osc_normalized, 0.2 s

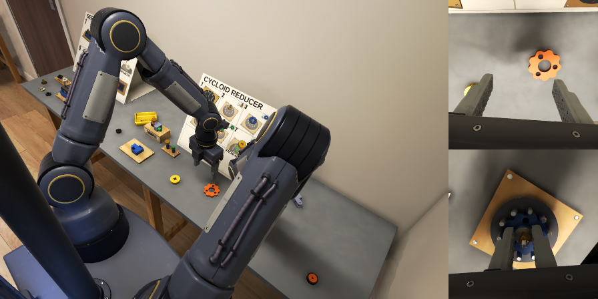R 431 -71 41, 11 -13 -99, -75 -66 0, 21. L 437 137 86, 0 -1 -100, 1 -100 1, 72. Base. Camera -13 -326 809, 54 47 -70, 71 -70 8

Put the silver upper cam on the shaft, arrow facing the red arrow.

[0.005, -0.004, -0.013, 0.000, 0.000, 0.000, 1.00, 0.000, 0.000, 0.000, 0.000, 0.000, 0.000, -0.31, 0.000, 0.000, 0.000]
